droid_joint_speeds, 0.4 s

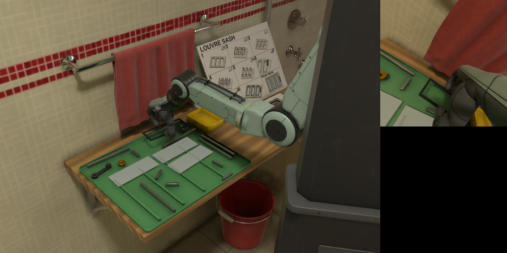R joints -57 15 80 -9 -58 13, 416 509 61, 1 0 -100, 69 72 1, 32, tips 21 21 132, 22 90 132, 8 54 78, -13 50 69. Torso joints 760. Base. Camera -695 205 832, 82 15 -55, 18 -98 0

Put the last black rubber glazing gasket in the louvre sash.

[0.13, -0.24, 0.34, -0.38, -0.20, 0.58, 0.86, 0.000, 0.000, 0.000, 0.000, 0.000, 0.000, 0.000, 0.000, 0.000, 0.000, 0.000, 0.000, 0.000, 0.000, 0.000, 0.000]
